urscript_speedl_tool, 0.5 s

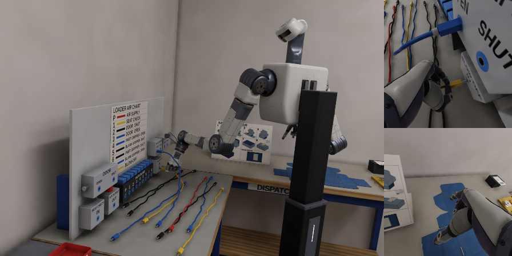R 673 346 2009, -23 93 28, 78 0 63, 72, tips 15 -12 123, 15 105 124, 6 43 74, -10 40 66, -22 39 60. L -107 537 1679, -32 89 31, 15 -28 95, 0, tips 17 -37 106, 19 -50 108, 7 -46 63, -10 -44 56, -22 -42 51. Base. Camera 574, 1 16 99, 100 -7 0

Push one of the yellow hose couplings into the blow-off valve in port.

speedl(in_tool([0.000, 0.000, 0.000, 0.00, 0.00, 0.00]), a=5) # right
rq_move(65) # right
set_thumb([0.000, 0.000, 0.000]) # right
set_index([0.000, 0.000, 0.000]) # right
set_middle([0.000, 0.000, 0.000]) # right
set_ring([0.000, 0.000, 0.000]) # right
set_little([0.000, 0.000, 0.000]) # right
speedl(in_tool([0.010, 0.006, -0.001, 0.00, 0.00, 0.00]), a=5) # left
rq_move(255) # left
set_thumb([0.002, -0.015, -0.011]) # left
set_index([0.002, 0.012, -0.013]) # left
set_middle([0.000, 0.000, 0.000]) # left
set_ring([0.000, 0.000, 0.000]) # left
set_little([0.000, 0.000, 0.000]) # left
set_base([0.000, 0.000, 0.000])
